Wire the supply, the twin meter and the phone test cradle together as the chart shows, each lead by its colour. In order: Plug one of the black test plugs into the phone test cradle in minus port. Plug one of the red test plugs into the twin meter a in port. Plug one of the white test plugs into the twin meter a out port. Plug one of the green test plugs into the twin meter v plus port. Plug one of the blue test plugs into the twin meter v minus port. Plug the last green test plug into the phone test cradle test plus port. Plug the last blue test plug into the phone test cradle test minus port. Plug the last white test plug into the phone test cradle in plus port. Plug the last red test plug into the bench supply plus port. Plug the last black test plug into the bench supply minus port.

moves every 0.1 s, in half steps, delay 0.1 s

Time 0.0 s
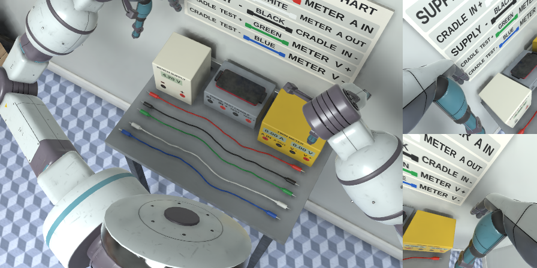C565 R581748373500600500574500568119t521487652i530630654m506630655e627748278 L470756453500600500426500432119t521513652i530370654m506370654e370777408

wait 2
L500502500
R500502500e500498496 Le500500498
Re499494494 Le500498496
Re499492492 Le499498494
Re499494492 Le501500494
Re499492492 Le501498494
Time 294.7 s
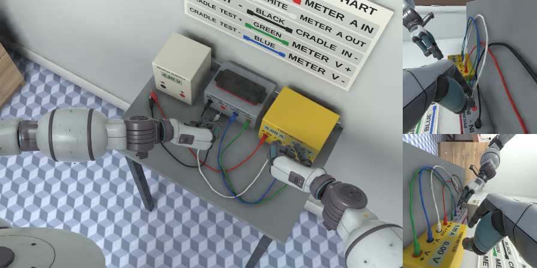C565 R559783370511550586401495516016t521533653i523583655m508555593e607702225 L511808401545550574413507549000t520454654i525428656m509444579e353764363

Lm500501502
hold
hold
L500500500
L502502500500496500500
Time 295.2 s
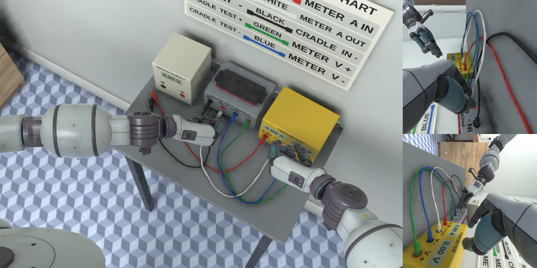C565 R559783369511550586401495516016t521533653i523583655m508555593e607702225 L512809403546550573413507549000t520454654i524428656m509445581e354764364

L502502502502492500500
L500502500502490500500i501508498m500500501
L500500500500492500500i501507498
L500498502t501493498
L500500504500498500500
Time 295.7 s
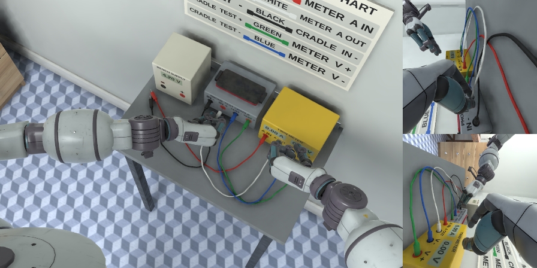C565 R559783369511550586401495516016t521533653i523583655m508555593e607702225 L512809403541550576411507544000t520454654i524428656m509445581e355768360

L503502506
L503500506
L503498506
L503500506
L505500506
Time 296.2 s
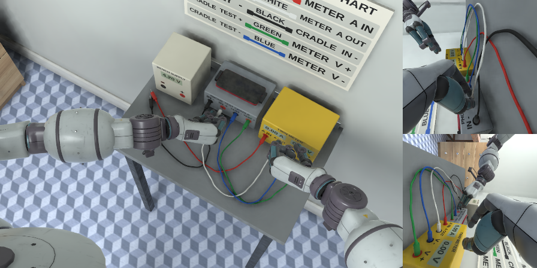C565 R559783370511550586401495516016t521533653i523583655m508555593e607702225 L513809405541550576410507544000t520454654i524428656m509445582e356768361

L505500506
L503500506t501492498i501508498
L503500506t501491497i501509497m500500499
L505500508t502490497i502510497m500499498
Lt502488496i502511496
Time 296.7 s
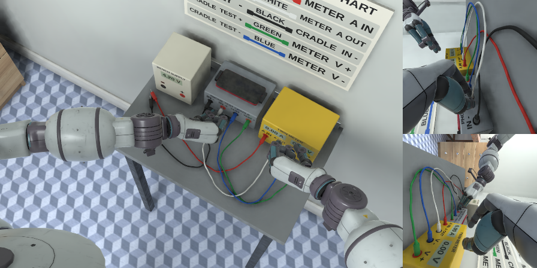C565 R559783369511550586401495516016t521533653i523583655m508555593e607702225 L513809405541550576410507544000t520454653i524429655m509445581e357768361

Lt502487496i502512496
Lt502486496i502513496m500500499
Lt501487496
hold
Lt501491497i501510497
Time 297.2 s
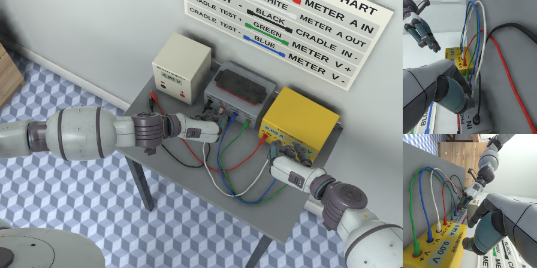C565 R559783369511550586401495516016t521533653i523583655m508555593e607702225 L514809406541550576410507544000t520453653i525429656m509444579e357768361

Lt500497499i500503499
Lt501500500i500499500
Lt501500500
Lt500501500i500499500
Li500499500
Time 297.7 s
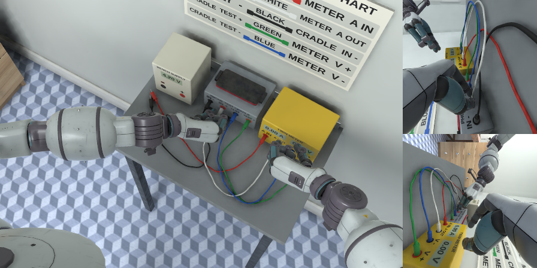C565 R559783369511550586401495516016t521533653i523583655m508555593e607702225 L514809406541550576410507544000t521455654i524427656m509444579e357768361

Lt500503500i500497500
Lt500506499i499495499m500500502
Lt500504500i499497500m500504506
Lt501502500i500499500m500500507
Lm500500504
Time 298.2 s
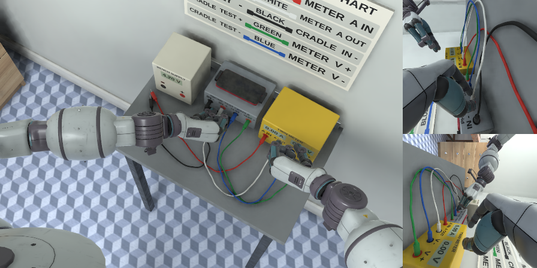C565 R559783369511550586401495516016t521533653i523583655m508555593e607702225 L514809406541550576410507544005t520460653i524423655m509447583e357768361

L500504500i500501499m500500503
L500506500m500500503
L500508498
L500506498m500500503
Lm500500503
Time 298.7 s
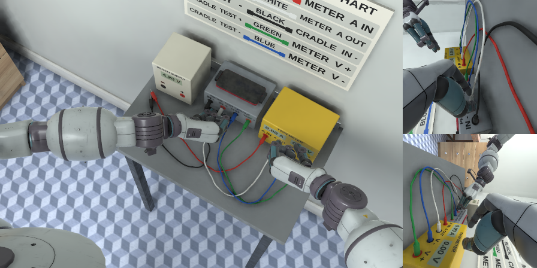C565 R559783370511550586401495516016t521533653i523583655m508555593e607702225 L514810406541550576410507544005t521460653i524424655m509446589e357769361

Lm500500503
Lm500500503
L500502500
hold
Li500499500
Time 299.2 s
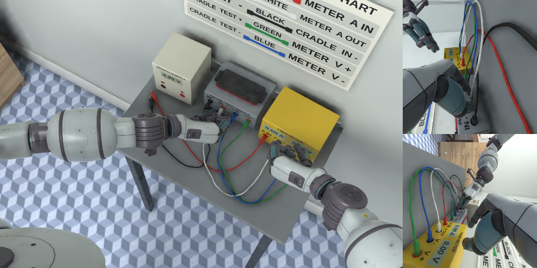C565 R559783370511550586401495516016t521533653i523583655m508555593e607702225 L514811406541550576410507544005t521460653i524424655m509446593e357769361

Lt500496500i500503500
Lt500495500
Lt500495500i500504500
Lt500495500i501504500
Lt500499500i500501500
Lt501492497i501507497m500500498
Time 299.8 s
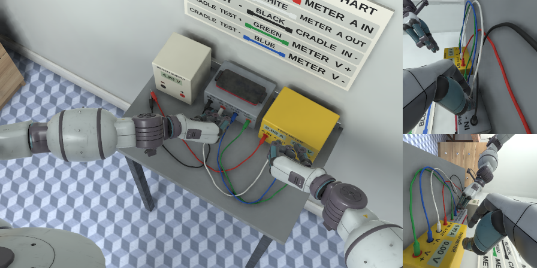C565 R559783369511550586401495516016t521533653i523583655m508555593e607702225 L514811406541550576410507544000t521456654i524427655m509446593e357769361

Lt501485495i502514495m500501496
L500500500t502481493i503517494
Lm500500496
Li503517494m500500496
Lm500500496
Lm500500496
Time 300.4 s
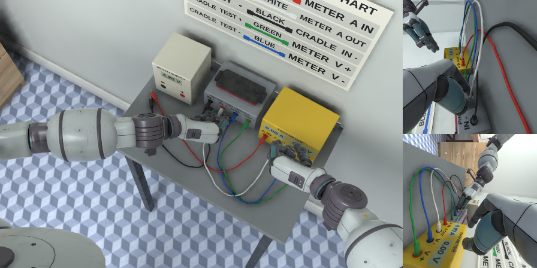C565 R559783370511550586401495516016t521533653i523583655m508555593e607702225 L514811406541550576410507544000t521454653i524428654m509447587e357769361

hold
Lm500500496
L500500500502502500500
L500500502m500499497
L500500502500504498500
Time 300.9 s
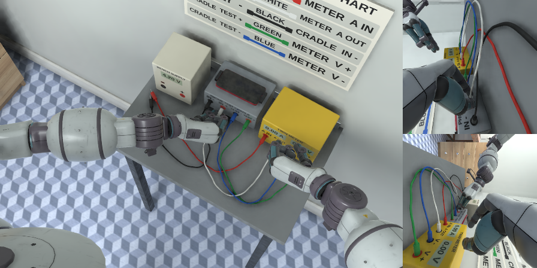C565 R559783370511550586401495516016t521533653i523583655m508555593e607702225 L514811406541550576411507544000t521454653i524428654m509446581e357769361

hold
L502500504m500499499
L503500506
L503498506
L505498508
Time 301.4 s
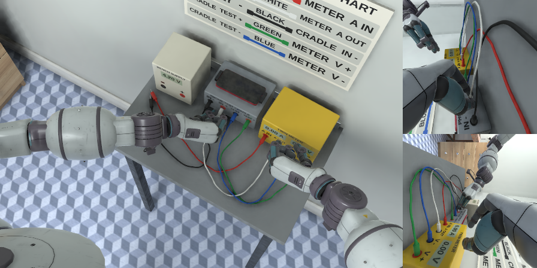C565 R559783369511550586401495516016t521533653i523583655m508555593e607702225 L514811406543550575411508546000t522454653i524428654m509445579e357768362

L505500510
L505500510
L505500510
L507500511
hold
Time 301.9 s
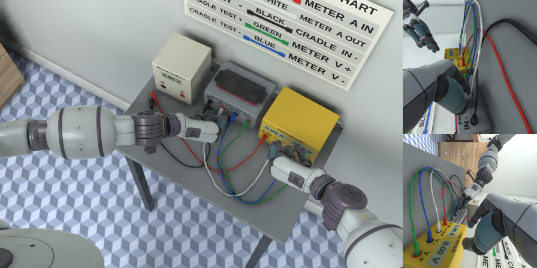C565 R559783369511550586401495516016t521533653i523583655m508555593e607702225 L514811407543550575411508546000t522454653i525428654m509445579e357767362

L507500511
L507500513
L508500515
L508502515
L510502515
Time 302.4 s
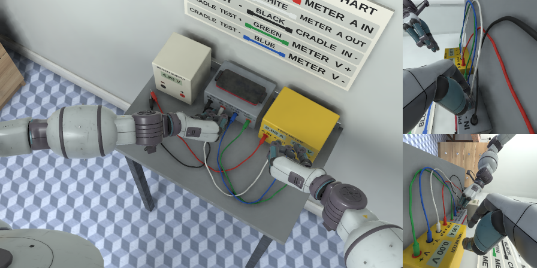C565 R559783369511550586401495516016t521533653i523583655m508555593e607702225 L514811407543550575411508546000t522455653i525429654m509445579e358767363

L510502515
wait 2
L505500512
L505500508
L503502506
L500502502
